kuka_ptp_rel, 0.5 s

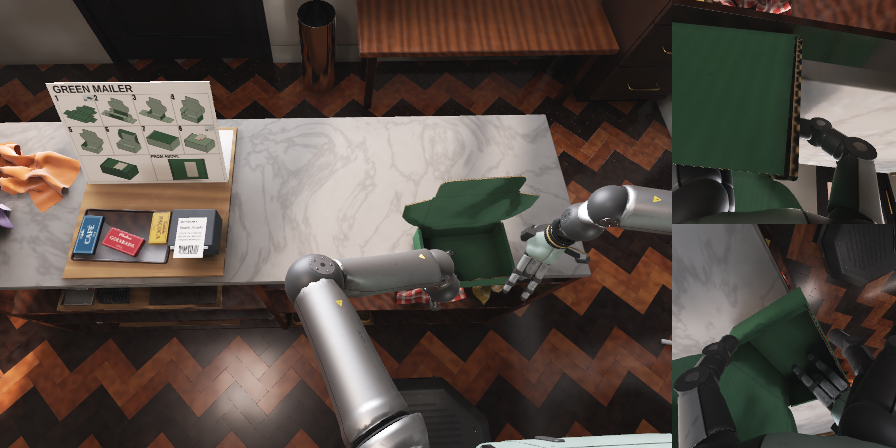R joints 99 33 -120 104 -58 1 5, 510 -150 977, 3 9 -100, -91 42 1, 97, tips 0 -59 145, 23 103 129, 0 55 147, -23 103 129. L joints 73 26 -112 101 -48 -48 66, 538 81 873, 50 -4 -87, -2 100 -5, 4, tips 0 12 128, 23 -79 144, 0 -9 130, -23 -87 141. Torso joints 865. Base. Camera 200 338 1940, 40 -2 -92, -4 -100 1

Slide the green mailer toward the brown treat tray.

R: PTP_REL {A1 -5.72, A2 1.18, A3 4.68, A4 -1.74, A5 0.39, A6 -8.96, A7 36.90}
R: GRIP(64.9)
R: SET_thumb({thumb_x 0.0, thumb_y 9.9, thumb_z -0.1})
R: SET_middle({middle_x 0.0, middle_y -17.1, middle_z -13.2})
L: PTP_REL {A1 -0.05, A2 -0.05, A3 -0.06, A4 -0.12, A5 0.14, A6 0.02, A7 -0.10}
L: GRIP(0.0)
